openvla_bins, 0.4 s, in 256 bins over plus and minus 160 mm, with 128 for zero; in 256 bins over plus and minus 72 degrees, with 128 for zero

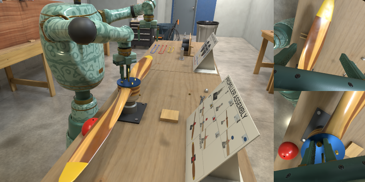R -61 -75 1005, -1 90 44, 87 -21 44, 21. L 75 -351 1306, 0 90 44, 99 6 -10, 110. Base. Camera 1433, 0 -90 -44

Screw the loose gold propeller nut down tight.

128 128 128 128 46 87 49 128 128 128 128 128 128 255 128 128 128
